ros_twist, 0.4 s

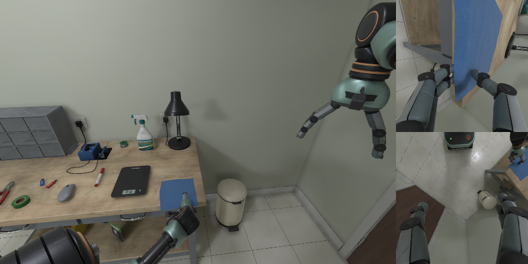R 603 11 1279, 0 0 -100, 0 100 0, 126, tips 0 -75 146, 12 74 147, -12 74 147. L 503 435 798, 54 54 -65, 45 46 76, 20, tips 0 26 145, 12 -12 147, -12 -11 146. Camera 124 58 1501, 68 54 -50, 62 -78 0

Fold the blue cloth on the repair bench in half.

right_twist: {linear: {x: 0.000, y: 0.000, z: 0.000}, angular: {x: 0.00, y: 0.00, z: 0.00}}
right_gripper: {position: 0.126}
right_thumb: {thumb_x: 0.000, thumb_y: 0.000, thumb_z: 0.000}
right_index: {index_x: 0.000, index_y: 0.000, index_z: 0.000}
right_middle: {middle_x: 0.000, middle_y: 0.000, middle_z: 0.000}
left_twist: {linear: {x: 0.003, y: 0.003, z: 0.018}, angular: {x: -0.55, y: 0.55, z: 0.00}}
left_gripper: {position: 0.013}
left_thumb: {thumb_x: 0.000, thumb_y: -0.004, thumb_z: 0.001}
left_index: {index_x: 0.000, index_y: 0.004, index_z: 0.002}
left_middle: {middle_x: 0.000, middle_y: 0.006, middle_z: 0.002}
